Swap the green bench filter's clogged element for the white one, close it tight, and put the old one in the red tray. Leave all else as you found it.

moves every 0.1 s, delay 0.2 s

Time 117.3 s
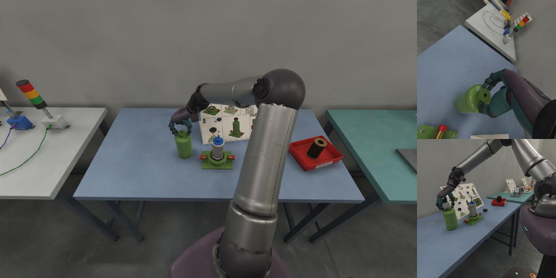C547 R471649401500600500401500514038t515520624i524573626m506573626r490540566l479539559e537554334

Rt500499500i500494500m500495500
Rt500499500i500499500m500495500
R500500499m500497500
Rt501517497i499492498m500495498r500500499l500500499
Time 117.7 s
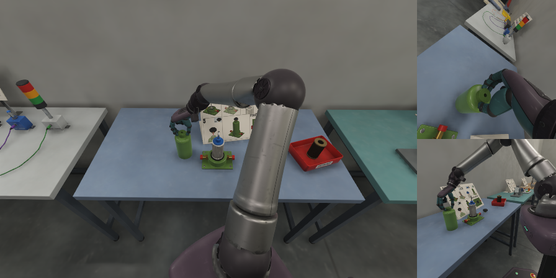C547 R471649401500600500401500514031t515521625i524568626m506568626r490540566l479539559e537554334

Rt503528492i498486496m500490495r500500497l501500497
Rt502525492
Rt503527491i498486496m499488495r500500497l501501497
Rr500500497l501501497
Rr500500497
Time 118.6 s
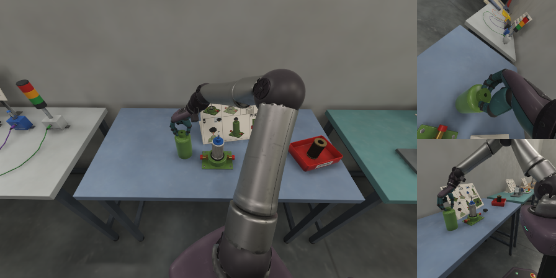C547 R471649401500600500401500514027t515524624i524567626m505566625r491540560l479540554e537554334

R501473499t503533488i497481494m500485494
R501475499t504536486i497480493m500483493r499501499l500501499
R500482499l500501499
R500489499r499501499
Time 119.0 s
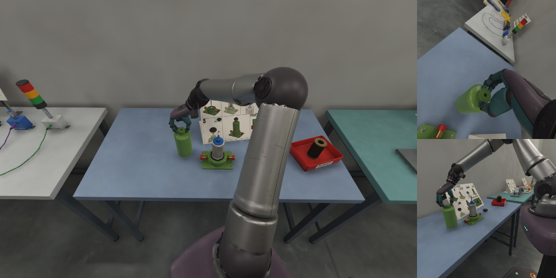C547 R471643401500600500401500514027t515525624i524567626m505566625r491541557l479540552e537552331

Rt504536485r500502499
hold
hold
R502487499
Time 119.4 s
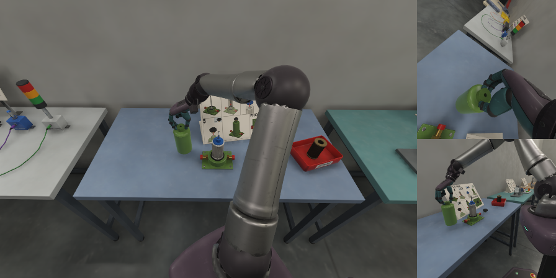C547 R470639401500600500401500514026t515525624i525567626m506566625r490542556l478541551e536550330

R505473498500502501500
R512455496
R520443494500503500500
R529438491500503500500
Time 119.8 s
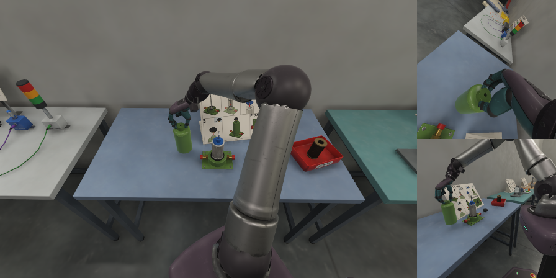C547 R471636401500600500401500514026t515525624i525567626m506566625r490543556l478541551e536549328

R536438489500504500500
R541441487
R544443486499503500500
R546445486499503500500
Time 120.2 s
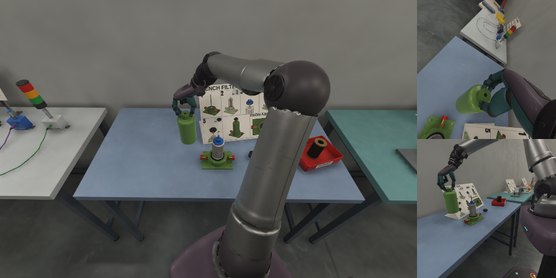C547 R479617399500600501402500518026t515525624i525567626m506566625r490543556l478541551e537543317

R548448486499504500500
R552452486
R553460486500503500500
R545483489500503499500
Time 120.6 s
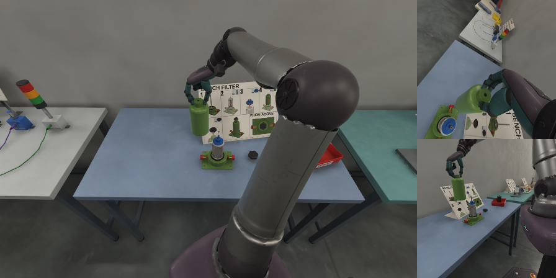C547 R494599395499600500402499522026t515525624i525567626m506566625r490543556l478541551e538538306

R534508492500503500500
R519528495
R510535496499501500500
R504536497i496479492m500483492
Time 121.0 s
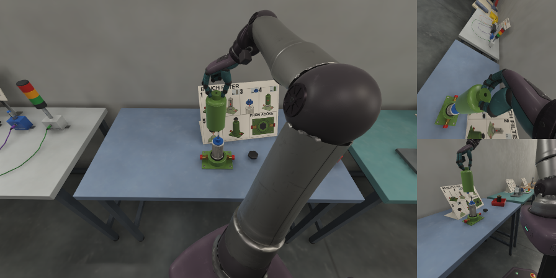C547 R509591391500600501403500526026t515525624i525567626m506566625r490543556l478541551e538536300

R502534498
R501526498
R501517499
hold
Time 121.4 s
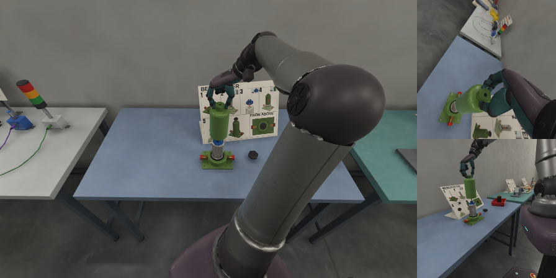C547 R511603390500600499404500526026t515525624i524567626m506566625r490543556l478541551e540536300

hold
R500499498
R500499498
hold
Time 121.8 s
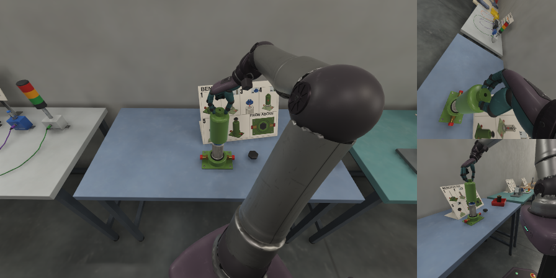C547 R512608390500600500404500526026t515525624i524567626m506566625r490543556l478541551e540537301

hold
R500505498
R500513498
R500522498
R500528498
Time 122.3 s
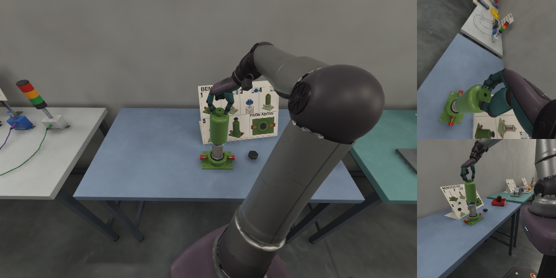C547 R511609390500600500404500526026t515525624i524567626m506566625r490543556l478541551e540537301

R500536498
R500542499
R500540499
R500533499
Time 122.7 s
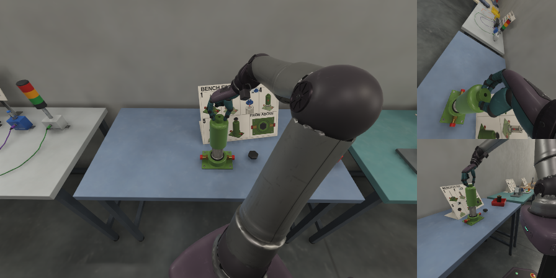C547 R511618390500600499404500527026t515525624i524567626m506566625r490543556l478541551e542538303

R500526498
R500522497
R500520497
R500518498
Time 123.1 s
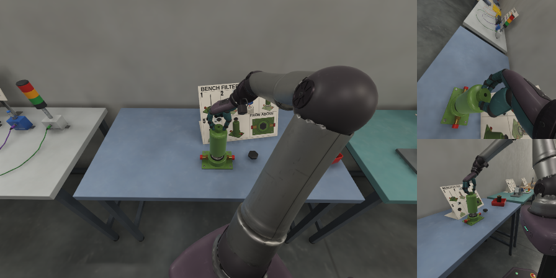C547 R511631390500600499404500527026t514525624i524566625m506566625r490543556l478541551e545540308

R500515498
R500511498
Rt506536486
hold
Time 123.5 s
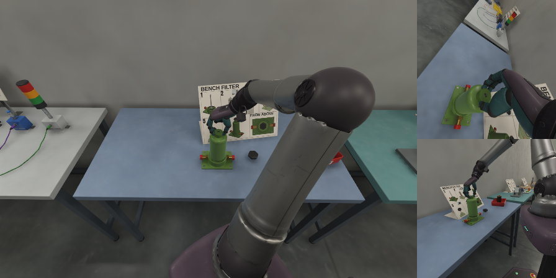C547 R511637390500600500404500526026t514525624i524566625m506566625r490543556l478541551e547542310

R499500498
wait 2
R500501498t503519495i498490497m500491497
Rt500501500i500500501m500499500
Rt500498500i500502500m500502500
R500501498t500497500i500504500m500504500
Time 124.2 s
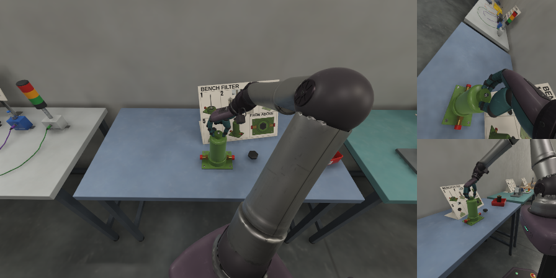C547 R511639390500600500404500526027t514524624i524566625m506566625r490543556l478541551e547542311

Rt501491499i500510499m500511499r500499502l500499501
Rt501488500i500513500m500516500r500497503l500498505
Rt501492500i500509500m500510500r500499505
Rt501498500r500499503
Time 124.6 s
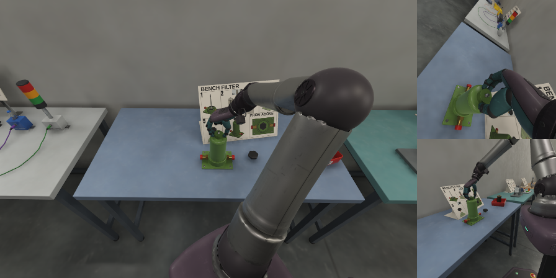C547 R511639390500600500404500526037t514519624i524571625m506571625r490543556l478541551e547543311

Rm501499500r500500502
Rr500500502l501500502
R500493499t500501500r500500502
R501482499r500500502
R504466499500501500500r500500502l500500502
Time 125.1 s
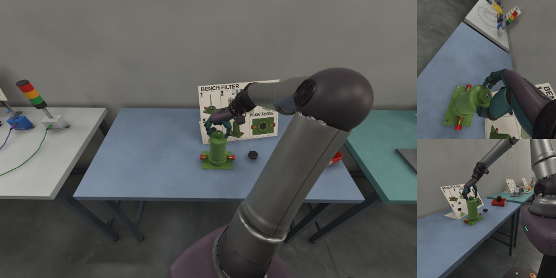C547 R511639390500600500404500526053t515512624i524580625m507581625r490541561l478539556e547543311

R509453500500502500500r500500502
R521458502500503500500t500496500i499504500m500504500r500500502l500500502
R538477504500504500500
R554503506500505500500r500499501
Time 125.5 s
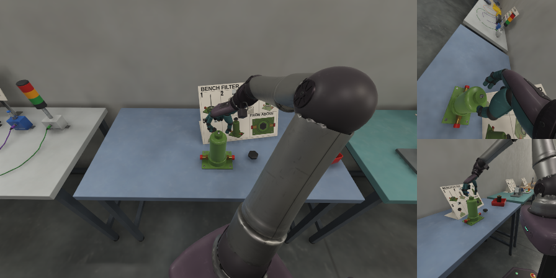C547 R512631390500600500404500527052t515513624i524580625m507581625r490541564l479539559e545540307

R561522506500505500500i500501500
R562534506500505500500
R560542505500505500500
R556547504500505500500
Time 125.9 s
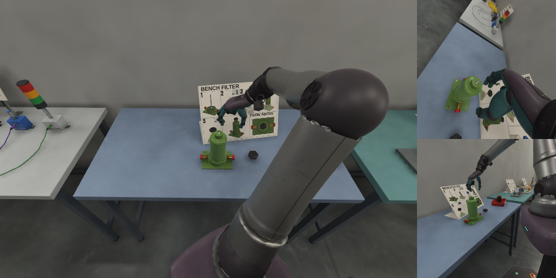C547 R527627392500600500405500532060t515509624i523584625m507584625r490540566l479539560e548541306

R551552502500505500500
R543557502500505499500
R534562501501505499500
R524560501501505499500
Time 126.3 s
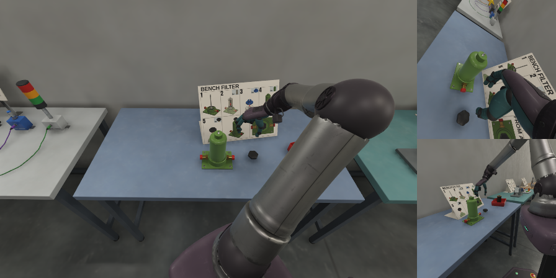C547 R546642394499600499407499538060t515509624i523584625m507584625r490540566l479539560e559548312

R515552500501505499500
R507537499500505499500
R502524499
R499512499500503500500
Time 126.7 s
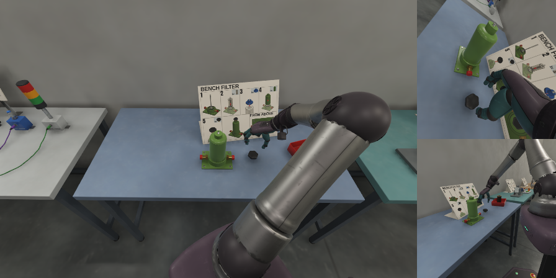C547 R556662394500600500410500543060t515509624i523584625m507584625r490540566l479539560e568557318

R499505499
R499501499
hold
hold
